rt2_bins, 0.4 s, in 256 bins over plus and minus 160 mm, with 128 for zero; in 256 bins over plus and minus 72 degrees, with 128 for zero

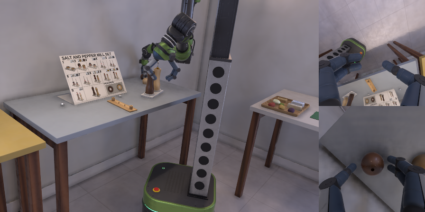R 455 -568 33, 0 0 -100, -49 87 0, 72, tips 0 -45 146, 12 43 147, -12 44 147. L 120 552 313, 0 0 -100, 87 50 0, 42, tips 0 30 129, 12 -29 131, -12 -29 131. Base. Camera -55 1635 605, 15 -93 -35, -98 -19 9

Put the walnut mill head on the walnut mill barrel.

0 128 128 127 128 128 128 109 128 128 128 128 128 128 128 128 128 128 128 128 128 128 128 171 128 128 128 128 128 128 128 128 128 128 128 128
